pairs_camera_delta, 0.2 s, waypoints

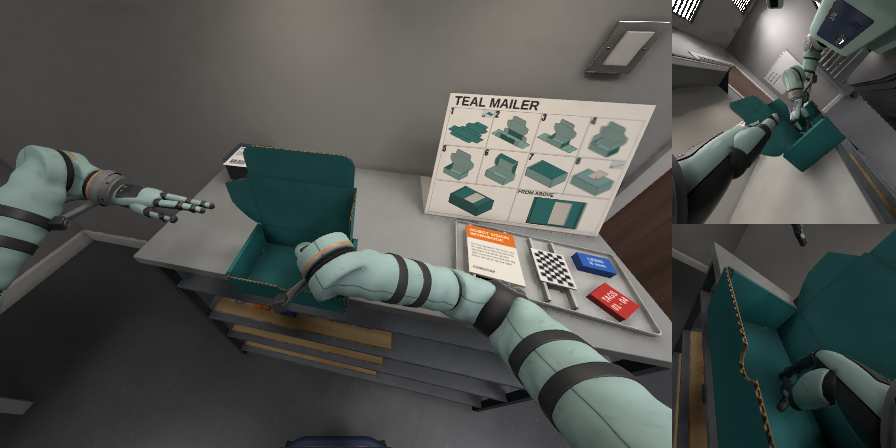R -60 105 480, -3 65 76, -40 -70 59, 0, tips 16 56 93, 17 74 108, 4 34 100. L -313 4 456, 42 64 65, -91 30 30, 24, tips 47 -87 63, 22 -121 81, 4 -126 89. Base. Head 0 31. Camera 1269, 0 -70 -71

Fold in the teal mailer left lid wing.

R: position x=+0 y=+4 z=+2 rotation rx=-0.2 ry=+0.1 rz=-0.2 thumb thumb_x=+1 thumb_y=+11 thumb_z=-8 index index_x=-1 index_y=-21 index_z=-1 middle middle_x=+1 middle_y=-5 middle_z=-3 | L: position x=+0 y=+0 z=-1 rotation rx=+0.1 ry=+0.0 rz=+0.0 grip=+1 thumb thumb_x=+0 thumb_y=+0 thumb_z=+0 index index_x=+0 index_y=+0 index_z=+0 middle middle_x=+0 middle_y=-2 middle_z=-3 | base forward=+0 left=+0 turn_left=+0.0 | head pan=-0.1 tilt=+0.0
